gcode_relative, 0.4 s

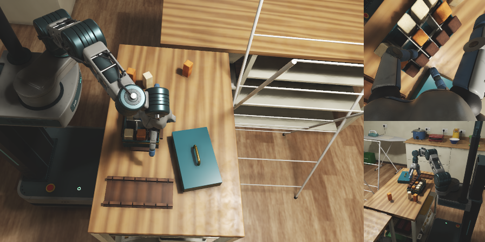R 479 -86 109, -3 32 -95, 100 -1 -4, 49, tips 0 -35 158, 125 0 137, 0 34 157, -125 0 137. Base. Camera 492 -594 1011, 9 49 -87, 100 0 10

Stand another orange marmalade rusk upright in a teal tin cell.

G91 G1 X2.5 Y6.0 Z2.5 A-0.4 B0.0 C-0.8 S45.0
M100 (thumb) 0.0 6.9 -0.9
M100 (middle) 0.0 -6.1 0.0
